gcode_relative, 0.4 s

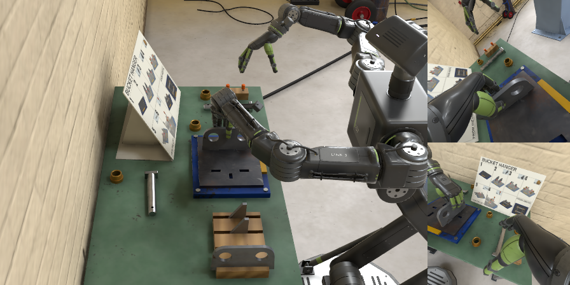R 363 -420 1035, 0 43 -90, 100 0 0, 96, tips 15 -12 123, 21 106 124, 4 106 125, -13 107 122, -28 104 102. L 484 -159 947, -2 1 -100, 10 100 0, 4, tips 16 -36 124, 23 -56 125, 5 -55 124, -12 -54 121, -25 -53 108. Base. Camera 636 1340 2072, -6 -79 -61, -100 4 3

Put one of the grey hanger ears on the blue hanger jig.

T1 G91 G1 X-0.4 Y0.0 Z0.1
T2 G91 G1 X-0.8 Y0.8 Z-6.8 A0.0 B0.0 C0.0 S0.0
T2 M100 (middle) 0.2 1.7 -1.2
T2 M100 (little) -2.0 -0.8 0.0
